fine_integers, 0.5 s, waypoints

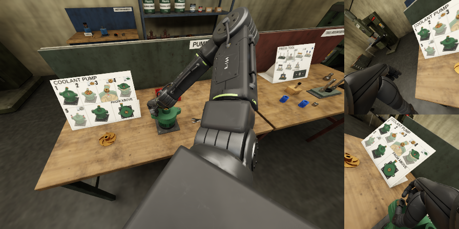R 439 -371 122, 10 7 -99, 96 -26 8, 14, tips 14 21 90, 14 58 91, 5 36 62, -8 33 55, -18 33 49. L 559 102 305, 0 0 -100, -100 0 0, 81, tips 13 10 103, 18 -89 104, 3 -90 105, -11 -90 102, -24 -88 86. Base. Head -56 48. Camera 98 -66 598, 38 -56 -74, -83 -56 0
43900,-37126,12229,24859,19029,1850,1380,1414,2071,9050,1414,5810,9142,523,3611,6221,-821,3335,5533,-1845,3335,4890,55899,10235,30515,22216,-22211,-45,8060,1264,1034,10330,1775,-8906,10425,332,-8956,10524,-1056,-9010,10210,-2368,-8789,8573,0,0,0,-9704,8300

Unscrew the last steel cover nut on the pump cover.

43530,-37083,12113,30159,6876,2873,1388,1426,1997,8999,1413,5813,9138,524,3613,6232,-821,3339,5484,-1740,3233,4966,55955,10269,30485,22210,-22207,-54,8060,1264,1034,10330,1775,-8906,10425,332,-8956,10524,-1056,-9010,10210,-2368,-8789,8573,-2,1,3,-9685,8296
